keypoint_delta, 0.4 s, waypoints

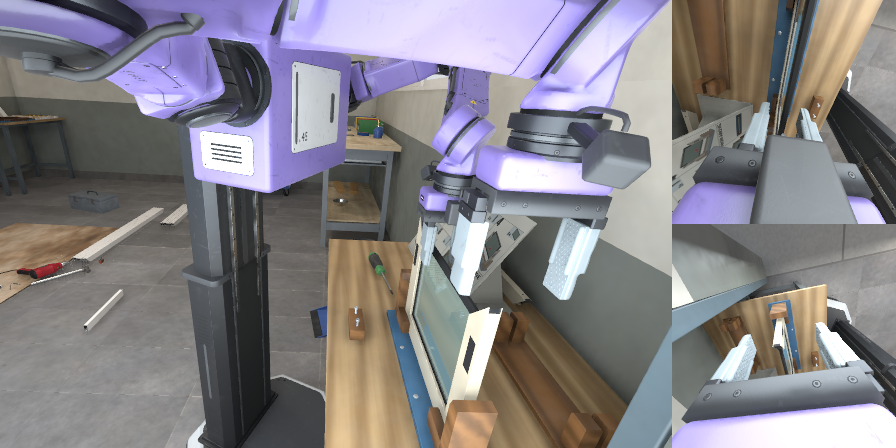R 178 157 276, 0 100 0, -100 0 -1, 85. L 200 259 524, 0 100 0, -100 0 -1, 41. Base. Camera 496, 2 37 93, 100 -5 0

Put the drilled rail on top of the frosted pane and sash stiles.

R458499519462501500540501501 L472425511456499498544499499 B500500500
